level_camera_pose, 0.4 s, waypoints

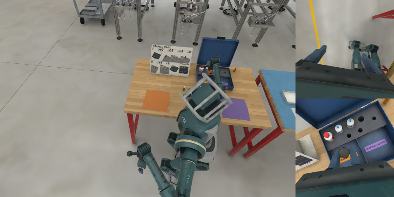R 619 1112 1251, 16 87 46, 94 0 -34, 28. L -20 1056 328, 0 100 0, 31 0 95, 110. Base. Camera 1272, 0 79 62, 100 0 0
R655778563516587546594500466028 L495764332500600500531500595110 B500500500

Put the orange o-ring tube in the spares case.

R687780585524587544587500451022
